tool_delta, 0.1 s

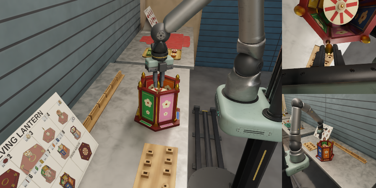R 75 446 829, 0 100 0, 95 0 31, 18. Base. Camera 1514, 0 52 86, 100 0 0

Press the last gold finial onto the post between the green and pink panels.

R500499503500500500482 B500500500
